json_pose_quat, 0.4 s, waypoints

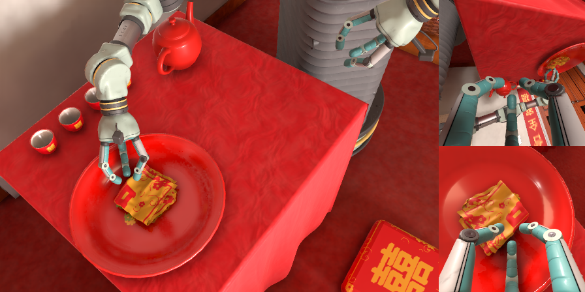R 615 -670 44, 62 -2 -78, -25 -95 -17, 31, tips 0 -24 147, 21 12 147, -20 12 147. L 501 -150 234, -19 -60 -78, 98 -16 -12, 30, tips 0 23 147, 20 -12 146, -20 -12 147. Camera 1092 -439 831, -55 -1 -83, 10 99 -7
{"right": {"position": [0.615, -0.670, 0.044], "rotation": [0.040, -0.933, 0.147, -0.326], "gripper": 0.031, "thumb": [0.000, -0.024, 0.147], "index": [0.021, 0.012, 0.147], "middle": [-0.020, 0.012, 0.147]}, "left": {"position": [0.501, -0.150, 0.234], "rotation": [0.170, 0.705, 0.627, -0.284], "gripper": 0.030, "thumb": [0.000, 0.023, 0.147], "index": [0.020, -0.012, 0.146], "middle": [-0.020, -0.012, 0.147]}}

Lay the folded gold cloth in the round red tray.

{"right": {"position": [0.611, -0.673, 0.100], "rotation": [0.040, -0.934, 0.148, -0.324], "gripper": 0.032, "middle": [-0.021, 0.012, 0.147]}, "left": {"position": [0.500, -0.150, 0.234], "thumb": [0.000, 0.024, 0.147]}}
